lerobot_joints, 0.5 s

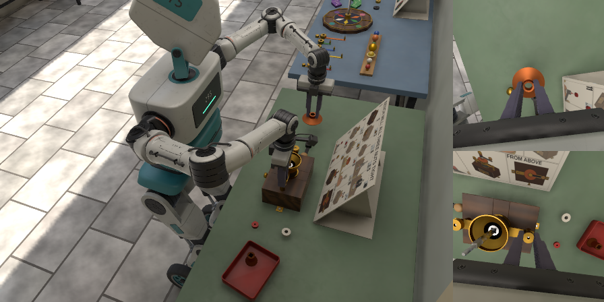R joints 110 24 -107 101 -73 78 70, 431 -71 131, 0 0 -100, 5 -100 0, 23. L joints 108 63 -110 107 97 -85 -47, 436 324 108, 0 0 -100, 100 1 0, 25. Torso joints 326. Base. Camera 650 -856 1093, -33 62 -71, 92 39 -8
{"right_j1.pos": 110.2, "right_j2.pos": 23.6, "right_j3.pos": -107.3, "right_j4.pos": 101.1, "right_j5.pos": -73.3, "right_j6.pos": 78.1, "right_j7.pos": 70.3, "right_grip.pos": 18, "left_j1.pos": 108.4, "left_j2.pos": 63.0, "left_j3.pos": -109.9, "left_j4.pos": 107.0, "left_j5.pos": 96.9, "left_j6.pos": -84.5, "left_j7.pos": -47.1, "left_grip.pos": 19, "t1.pos": 325.6, "forward.pos": 0.0, "left.pos": 0.0, "turn_left.pos": 0.0}

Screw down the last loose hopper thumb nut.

{"right_j1.pos": 115.5, "right_j2.pos": 21.9, "right_j3.pos": -113.8, "right_j4.pos": 101.3, "right_j5.pos": -68.7, "right_j6.pos": 73.1, "right_j7.pos": 136.7, "right_grip.pos": 10, "left_j1.pos": 108.5, "left_j2.pos": 63.0, "left_j3.pos": -109.9, "left_j4.pos": 107.0, "left_j5.pos": 96.9, "left_j6.pos": -84.5, "left_j7.pos": -47.0, "left_grip.pos": 11, "t1.pos": 326.1, "forward.pos": 0.0, "left.pos": 0.0, "turn_left.pos": 0.0}
